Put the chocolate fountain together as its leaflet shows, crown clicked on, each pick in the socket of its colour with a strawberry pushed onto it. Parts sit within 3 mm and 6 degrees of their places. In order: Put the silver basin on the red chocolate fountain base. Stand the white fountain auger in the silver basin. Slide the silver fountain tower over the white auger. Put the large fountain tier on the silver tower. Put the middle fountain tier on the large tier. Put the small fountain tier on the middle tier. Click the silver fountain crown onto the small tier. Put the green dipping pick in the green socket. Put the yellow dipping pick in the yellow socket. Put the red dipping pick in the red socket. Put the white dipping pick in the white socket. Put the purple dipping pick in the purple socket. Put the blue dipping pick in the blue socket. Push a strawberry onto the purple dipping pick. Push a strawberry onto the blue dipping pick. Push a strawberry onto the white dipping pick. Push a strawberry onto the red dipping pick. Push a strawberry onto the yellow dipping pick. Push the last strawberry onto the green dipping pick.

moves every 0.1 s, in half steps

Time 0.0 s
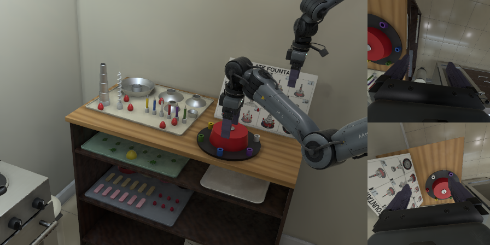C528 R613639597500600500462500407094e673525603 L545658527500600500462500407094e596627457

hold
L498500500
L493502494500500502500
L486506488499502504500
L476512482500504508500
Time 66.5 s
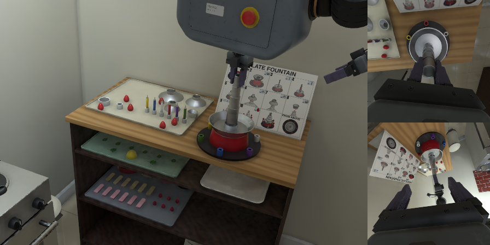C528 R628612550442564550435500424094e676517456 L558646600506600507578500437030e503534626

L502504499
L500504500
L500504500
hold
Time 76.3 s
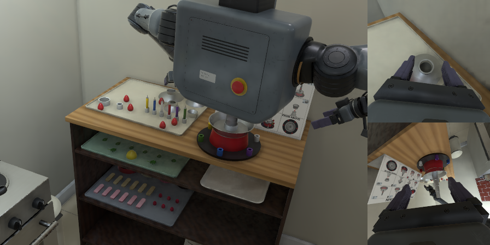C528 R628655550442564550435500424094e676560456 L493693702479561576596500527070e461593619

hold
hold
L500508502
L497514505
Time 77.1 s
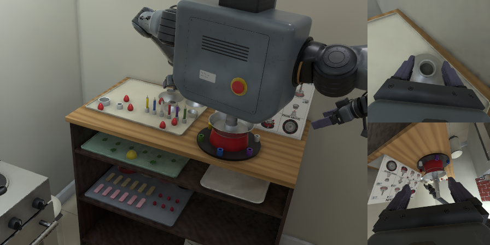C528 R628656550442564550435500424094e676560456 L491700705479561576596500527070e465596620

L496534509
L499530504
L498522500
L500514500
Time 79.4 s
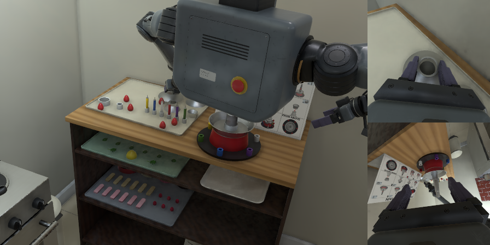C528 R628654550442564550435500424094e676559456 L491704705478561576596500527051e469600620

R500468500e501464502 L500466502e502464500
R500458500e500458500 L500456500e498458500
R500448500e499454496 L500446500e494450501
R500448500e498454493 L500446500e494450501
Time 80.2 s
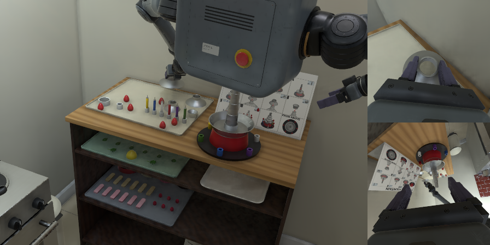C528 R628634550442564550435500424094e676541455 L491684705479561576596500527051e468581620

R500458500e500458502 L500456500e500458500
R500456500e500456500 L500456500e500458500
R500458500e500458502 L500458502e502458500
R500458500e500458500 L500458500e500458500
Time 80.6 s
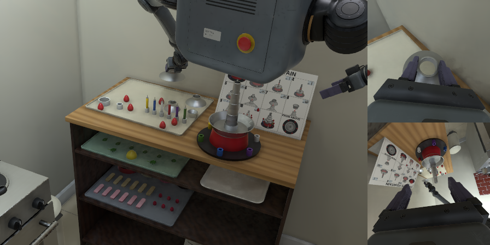C528 R628625550442564550435500424094e676532455 L491675706479561576596500527051e469572620

R500460500e500460502 L500458500e500460500
R500460500e500460500 L500458500e500460500
R500460500e500460500 L500460500e500460500
R500460502e500460502 L500460500e500460500
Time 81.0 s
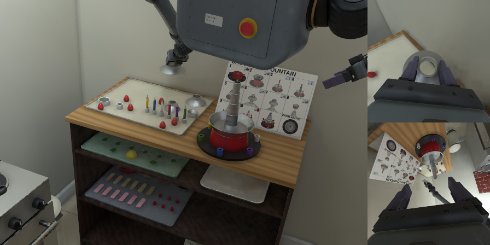C528 R628617550442564550435500424094e676523455 L491667705479561576596500527051e468563620

R500464500e501462502 L500464500e502464500
R500472500e502464507 L500472500e508468500
R500484500e502476509 L500484500e508480500
hold
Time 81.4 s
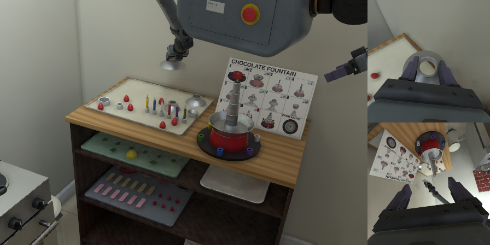C528 R628611550442564550435500424094e676515457 L491661706478561576596500527051e470556620

hold
hold
hold
hold
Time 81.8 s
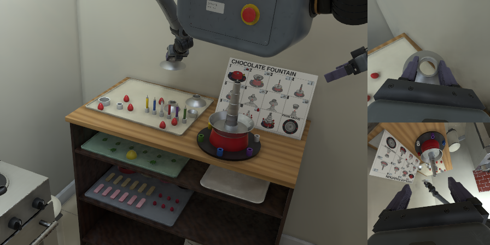C528 R628611550442564550435500424094e676515457 L491661705478561576596500527051e470556620

L506494493500502500500
L512488484500506500500
L517482471500510500500
L522476462500512500500
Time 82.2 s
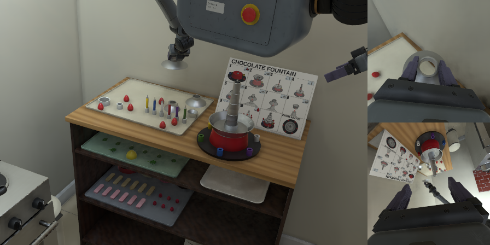C528 R628611550442564550435500424094e676515457 L494658701483561577598500522051e466553620

L530468452500516500500e452478486
L536466445500520500500e447478481
L537464441500520500500e447480479
L540460444500520500500e451482480
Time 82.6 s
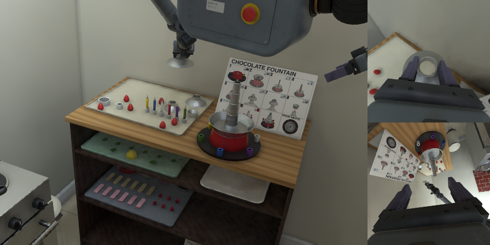C528 R628611550442564550435500424094e676515457 L501651690492562578600500510051e456548616

L541460442500522500500
L540462438500522500500
L540464438500520500500e462490477
L539466442500520500500
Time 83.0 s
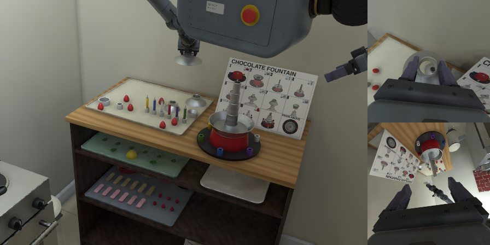C528 R628611550442564550435500424094e676516456 L510643676504562579600501494051e446545611

L539468442500520500500
L541466442500520498500
L541466442500520498500
L540466444500520500500
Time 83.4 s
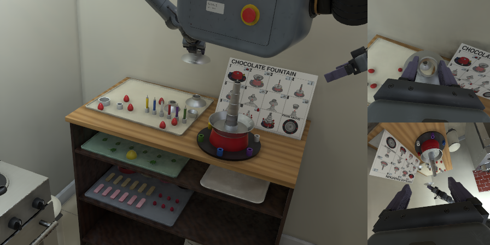C528 R628611550442564550435500424094e676515456 L519635662518562576597500477051e441543607

L541468442500522500500
L544472439500522500500
L545480435500522500500
L547486435500522500500
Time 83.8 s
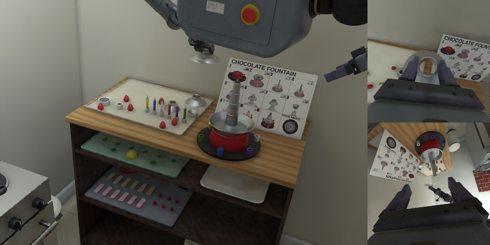C528 R628611550442564550435500424094e676515456 L529629648530562572592501461051e438543605

L547490435500522500500
L547492435500520498500e509522504
L545496433500520498500
L542500430500522500500
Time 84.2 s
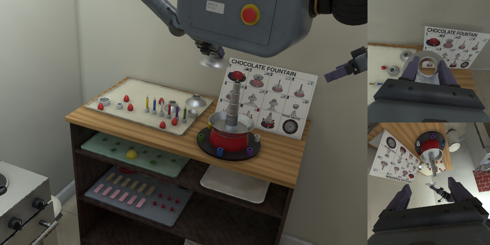C528 R628611550442564550435500424094e676515456 L538628635540562568586500449051e440547606

L542500428500522500500
L542502428500522500500
L548500431500522500500e526538510
L549500434500522500500e531540509
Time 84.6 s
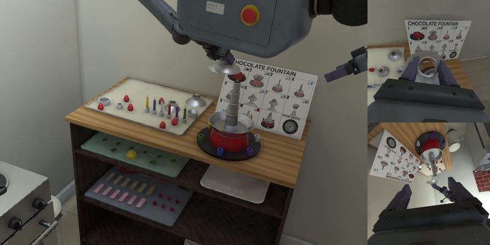C528 R628611550442564550435500424094e676516456 L549628617552562559575501433051e446553609

L547500433500522498500e538538511
L547500435500520498500
L541504442500518500500
L532504454500514500500
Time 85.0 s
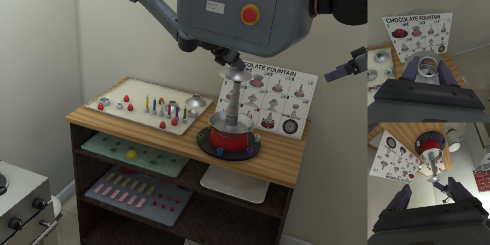C528 R628611550442564550435500424094e676515457 L557629605560562551565500424051e454561612

L519510472500510500500
L510518486
L505512495
hold
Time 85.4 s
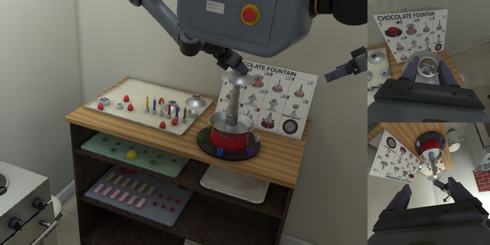C528 R628611550442564550435500424094e676515456 L560631601562562549562500421051e458565612

hold
hold
L498508500
L498514500
L497522497
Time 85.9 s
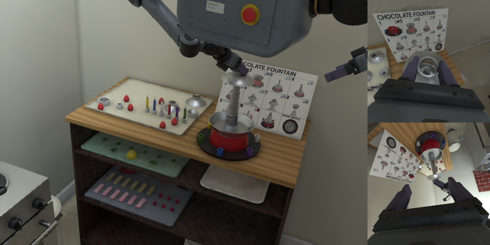C528 R628611550442564550435500424094e676515456 L560632601562562549562500421051e458565612

L496526499
L496532499
L498538500
L498542500
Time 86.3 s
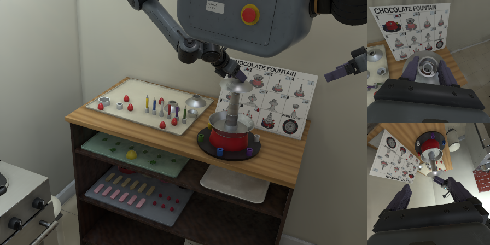C528 R628611550442564550435500424094e676515456 L559640601562562549562500421051e460569611

L500542500
L500542500e503522488
L500542500
L498542500
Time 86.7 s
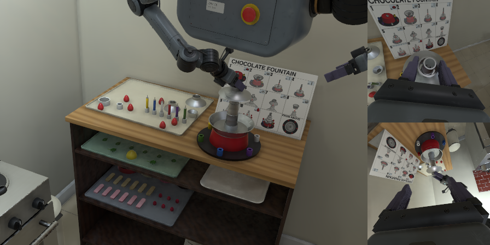C528 R628611550442564550435500424094e676515457 L559650601562562549562500421051e461573609

L498538501
L496534499
L499528498
L500522498
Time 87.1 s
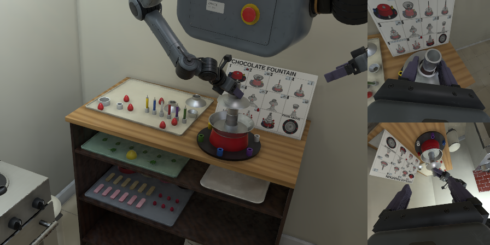C528 R628611550442564550435500424094e676515457 L559657601562562549562500421051e463577608

L500516498
hold
hold
L500500502
hold
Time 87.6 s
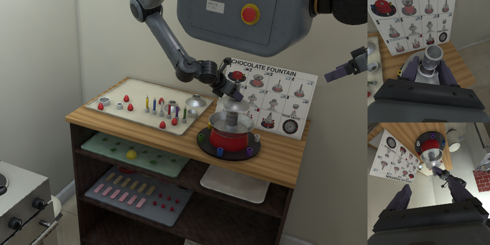C528 R628611550442564550435500424094e676515457 L559659600562562549562500421051e464578607

hold
L502502500
L501504502
L502504500
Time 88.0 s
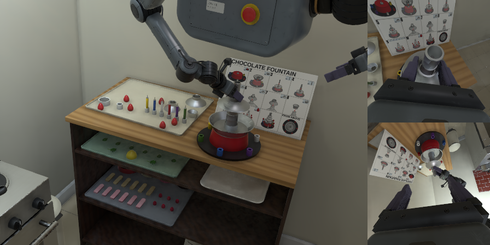C528 R628611550442564550435500424094e676515457 L559660601562562549562501421051e464578607

L502504500
L504506501
L501506502
L500504500
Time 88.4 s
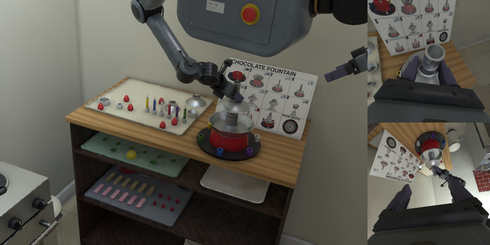C528 R628611550442564550435500424094e676515457 L560661601562562549562500421051e465579607

hold
hold
hold
L500504500
L502508500
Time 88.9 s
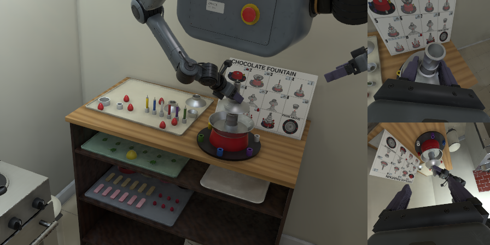C528 R628611550442564550435500424094e676515457 L560662601562562549562500421051e465579607

L502510500
L500510500
L499512498
L498514500
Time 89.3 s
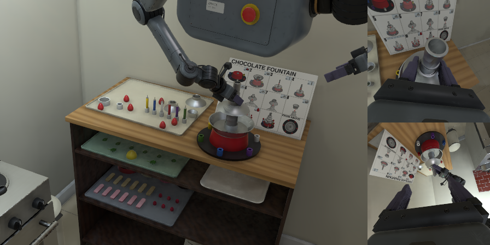C528 R628611550442564550435500424094e676515457 L560664601562562549562500421051e466580607

L500514500
L500512500
L500508498
hold
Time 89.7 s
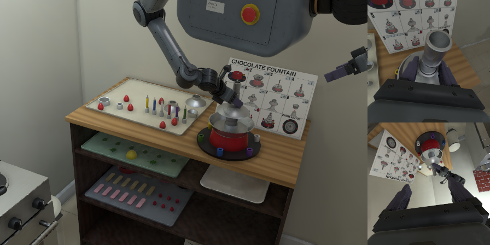C528 R628611550442564550435500424094e676515457 L560667601562562549562500421051e467582606

hold
hold
L500502502
L500506502
L500512502
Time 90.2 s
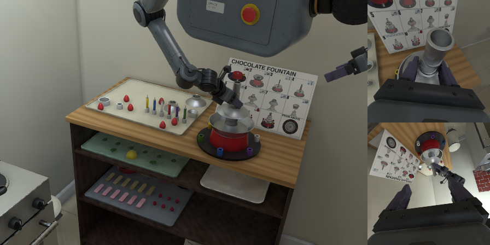C528 R628611550442564550435500424094e676515457 L560668601562562549562500421051e467582606

L500516500
L500520498
L502522499
L502520500e512508501
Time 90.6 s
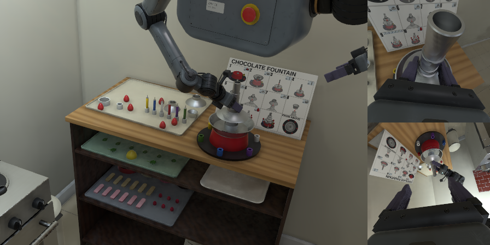C528 R628611550442564550435500424094e676515457 L560673601562562549562500421051e468584605

L500516502
L498512501
L498510500
hold
hold
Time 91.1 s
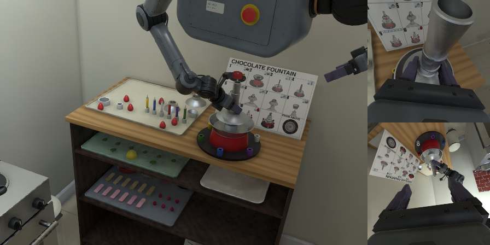C528 R628611550442564550435500424094e676515456 L560674601562561549562500421051e470585605

L498504500500500502515
L498502500
L498500500
hold
hold
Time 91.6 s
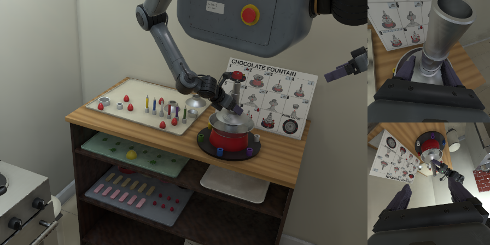C528 R628611550442564550435500424094e676515456 L560675601562562549562500421066e470585605

hold
L500500500
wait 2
L493492494
L484484488
L476476482
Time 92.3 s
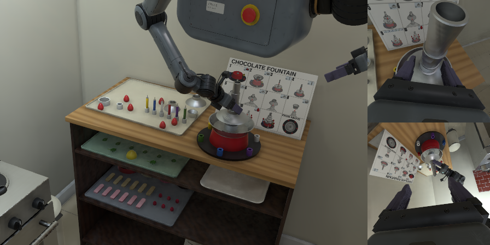C528 R628611550442564550435500424094e676515456 L559673600561562549562500421066e468584605

L472468479
L457460481500496500500
L441456490500492500500
L432460510500484500500e440478483
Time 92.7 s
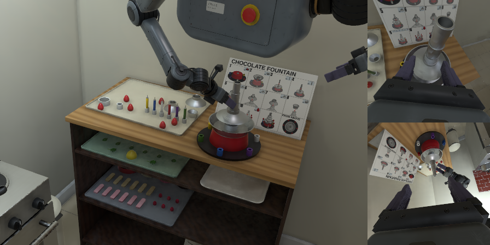C528 R628611550442564550435500424094e676515456 L549664596560562550564500423066e460581604

L433464531500478500500
L436470544498474500500
L436474552498472500500
L435478554500472500500
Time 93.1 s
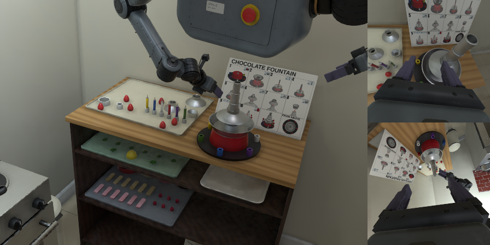C528 R628611550442564550435500424094e676515456 L534657605549563560577499437066e449574601

L437480555500472502500
L447484559500474502500
L457486568500476500500
L466492574500478500500
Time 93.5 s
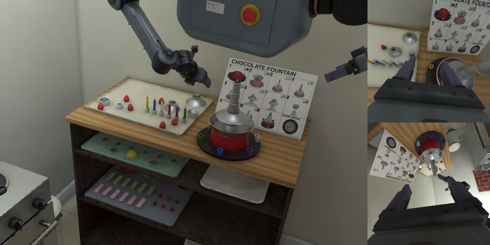C528 R628611550442564550435500424094e676515456 L522654618536564568588500453066e443566601

L472498580500478500500
L482502584498480500500e497468512
L488504584498484500500
L484502583500484502500
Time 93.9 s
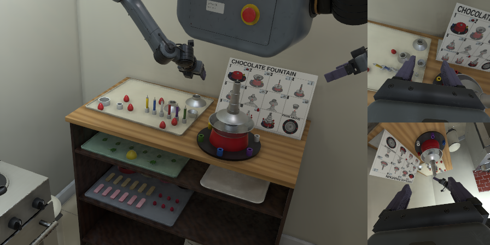C528 R628611550442564550435500424094e676515456 L518654636526564572594499467066e441560603

L483500580500484502500
L490500582500484500500
L494502583500486500500
L501502581500490500500
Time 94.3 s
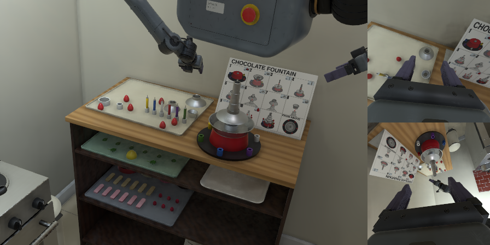C528 R628611550442564550435500424094e676515457 L515654654517564575598500478066e442557605

L505502580498492500500
L516504580498494500500
L522504579
L527506576
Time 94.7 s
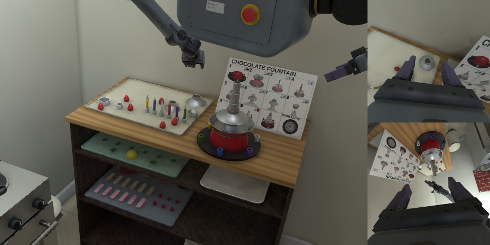C528 R628611550442564550435500424094e676515457 L518655672514564576598499482066e447559608

L525506574e542512522
L523504565
L518500554
L512502536
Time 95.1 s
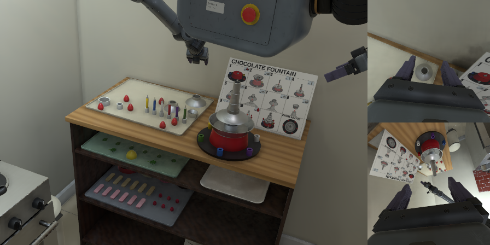C528 R628611550442564550435500424094e676515457 L523656687514564575598499482066e456562612

L508502525
L505502514
hold
hold
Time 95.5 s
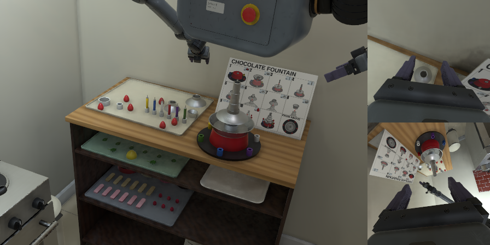C528 R628611550442564550435500424094e676515457 L525657690514564575598499482066e458563613

hold
hold
R500506500e500508500 L500506500e500506500
R500518500e500520500 L500518500e500518500
R500532500e500532500 L500532500e500530500
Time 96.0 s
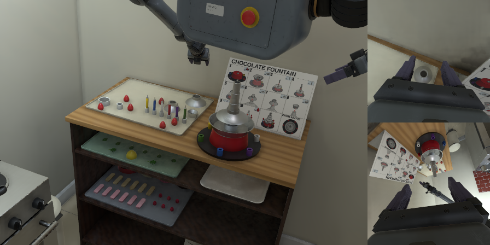C528 R628614550442564550435500424094e676517457 L524659690514564575598500482066e458564613

R500542500e501538504 L500542500e502540500
R500548500e501542506 L500548500e504544501
R500548500e501544504 L500548500e502544500
R500546500e500544500 L500544500e500544500
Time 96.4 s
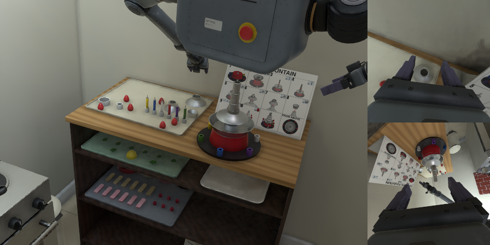C528 R628623550442564550435500424094e677526458 L525669690514564575598499482066e459574613

R500542500e500544498 L498542500e498542500
R500540500e500542498 L498540500e500540500
R500536500e500538500 L500536500e500538500
R500538500e500536500 L502538500e500538500
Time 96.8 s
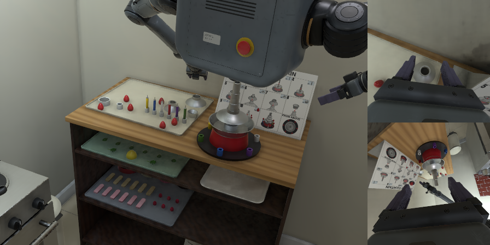C528 R628633550442564550435500424094e677535458 L524679690514564575598500482066e458583613

R500538500e500538500 L500538500e500540500
R500538500e500538498 L500538500e500538500
R500538500e500538500 L500538500e500538500
R500540500e500538500 L500538500e500538500
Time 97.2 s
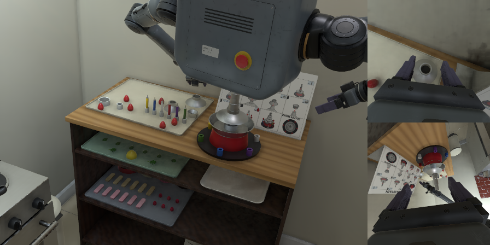C528 R628642550442564550435500424094e677544458 L525687690514564575598500482066e459592613

R500536500e500538498 L500536500e498538500
R500534500e499536496 L500534500e498536500
R500526500e498534493 L500526500e496532501
R500514500e498520493 L500514500e496518501
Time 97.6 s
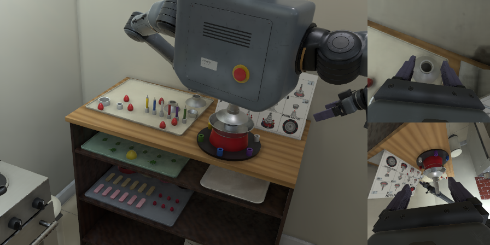C528 R628648550442564550435500424094e676552457 L524694690514564576598500482066e458599613

L500504500
hold
hold
hold
L500502500
